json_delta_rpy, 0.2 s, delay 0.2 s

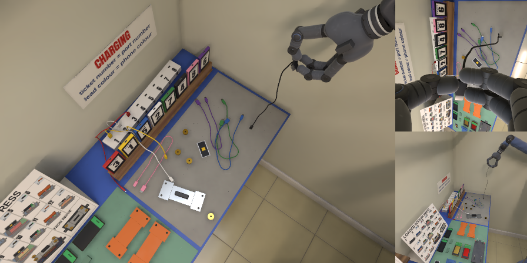R 91 -959 1321, 44 -23 -87, -60 65 -48, 3, tips 0 -15 159, 15 7 158, -15 16 162. Base. Camera 427 -610 1880, -8 -35 -94, -98 19 1

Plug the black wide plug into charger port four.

{"arm": {"position": {"x": 2.1, "y": 2.4, "z": -1.0}, "grip": 0.00}}
